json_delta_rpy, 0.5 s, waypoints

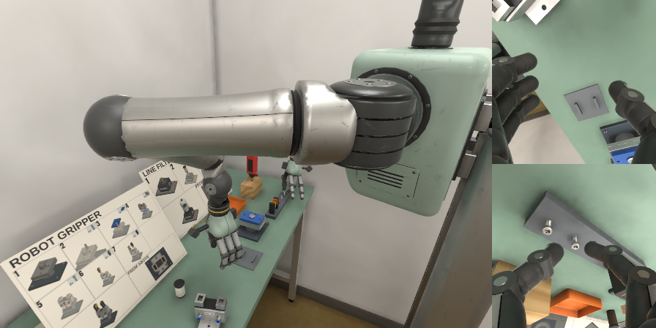R 535 -344 63, 10 24 -96, -87 50 3, 20, tips 0 -19 145, 23 102 129, 0 18 146, -23 100 131. L 415 198 139, 0 0 -100, 98 -21 0, 69, tips 0 44 145, 23 -43 147, 0 -43 146, -23 -43 146. Base. Camera -39 609 714, 59 -68 -43, -76 -66 0

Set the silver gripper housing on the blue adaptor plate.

{"right": {"position": {"x": 0.5, "y": -0.4, "z": 0.1}, "grip": 0.15, "thumb": {"thumb_x": 0.0, "thumb_y": 0.6, "thumb_z": -0.1}, "index": {"index_x": 0.0, "index_y": -1.1, "index_z": 0.9}, "middle": {"middle_x": 0.0, "middle_y": -0.6, "middle_z": 0.0}, "ring": {"ring_x": 0.0, "ring_y": 3.4, "ring_z": -3.3}}, "left": {"position": {"x": -32.5, "y": 90.9, "z": 0.0}, "rotation": {"roll": -0.1, "pitch": -0.1, "yaw": -37.5}, "thumb": {"thumb_x": 0.0, "thumb_y": 0.2, "thumb_z": 0.0}, "index": {"index_x": 0.0, "index_y": -0.1, "index_z": 0.0}, "middle": {"middle_x": 0.0, "middle_y": -0.1, "middle_z": -0.1}, "ring": {"ring_x": 0.0, "ring_y": -0.6, "ring_z": 0.0}}, "base": {"forward": -0.4, "left": 0.0, "turn_left": 0.0}}
